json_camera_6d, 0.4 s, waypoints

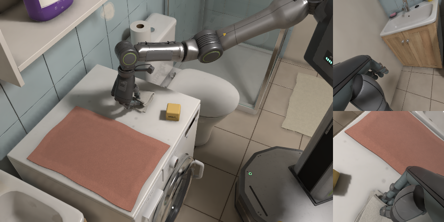R -129 -41 1304, 22 27 94, -42 89 -16, 4, tips 18 38 150, 28 58 149, 8 61 148, -12 50 67, -26 49 61. L 227 446 714, -1 66 75, 95 -24 22, 114, tips 18 13 147, 25 -124 148, 5 -124 149, -15 -125 145, -33 -123 122. Camera 992, 1 -67 -75
{"right": {"position": [-0.129, -0.041, 1.304], "rotation": [0.881, 0.362, -0.306, -0.421, 0.893, -0.156], "gripper": 0.004, "thumb": [0.018, 0.038, 0.150], "index": [0.028, 0.058, 0.149], "middle": [0.008, 0.061, 0.148], "ring": [-0.012, 0.050, 0.067], "little": [-0.026, 0.049, 0.061]}, "left": {"position": [0.227, 0.446, 0.714], "rotation": [-0.325, -0.709, 0.626, 0.946, -0.238, 0.222], "gripper": 0.114, "thumb": [0.018, 0.013, 0.147], "index": [0.025, -0.124, 0.148], "middle": [0.005, -0.124, 0.149], "ring": [-0.015, -0.125, 0.145], "little": [-0.033, -0.123, 0.122]}}

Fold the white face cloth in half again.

{"right": {"position": [-0.133, -0.029, 1.306], "rotation": [0.881, 0.360, -0.308, -0.469, 0.757, -0.456], "gripper": 0.036, "thumb": [0.018, 0.029, 0.148], "index": [0.028, 0.084, 0.148], "middle": [0.007, 0.083, 0.149], "ring": [-0.011, 0.047, 0.077], "little": [-0.025, 0.047, 0.070]}, "left": {"position": [0.227, 0.446, 0.714], "rotation": [-0.325, -0.708, 0.627, 0.946, -0.237, 0.223], "gripper": 0.114, "thumb": [0.018, 0.013, 0.147], "index": [0.025, -0.124, 0.148], "middle": [0.005, -0.124, 0.149], "ring": [-0.015, -0.125, 0.145], "little": [-0.033, -0.123, 0.122]}}
